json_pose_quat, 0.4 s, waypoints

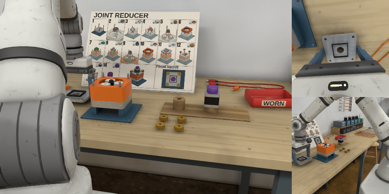R 574 201 23, 0 0 -100, -1 100 0, 98. Base. Camera -222 -220 334, 91 21 -35, 22 -97 -1
{"arm": {"position": [0.574, 0.201, 0.023], "rotation": [0.002, 0.003, -1.000, -0.002], "gripper": 0.098}, "base": [0.000, 0.000, 0.000]}

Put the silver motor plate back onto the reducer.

{"arm": {"position": [0.570, 0.193, 0.141], "rotation": [0.002, 0.003, -1.000, -0.001], "gripper": 0.093}}
